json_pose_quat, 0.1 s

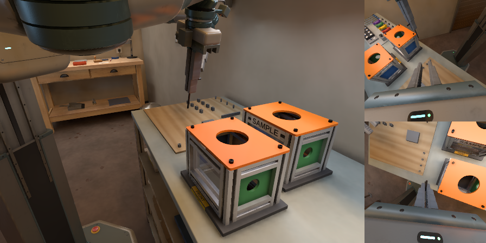R 504 147 266, -18 17 -97, 74 -63 -24, 4. L 464 385 281, 0 -71 -71, -100 0 0, 20. Base. Camera 671 -416 422, -30 86 -41, 95 32 -3
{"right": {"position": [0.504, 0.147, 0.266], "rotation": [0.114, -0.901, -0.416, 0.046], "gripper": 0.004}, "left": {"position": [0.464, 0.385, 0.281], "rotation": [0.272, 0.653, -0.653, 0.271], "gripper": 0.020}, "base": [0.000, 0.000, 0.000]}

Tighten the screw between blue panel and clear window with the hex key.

{"right": {"position": [0.522, 0.109, 0.263], "rotation": [0.024, -0.837, -0.547, 0.015], "gripper": 0.000}, "left": {"position": [0.463, 0.385, 0.281]}}
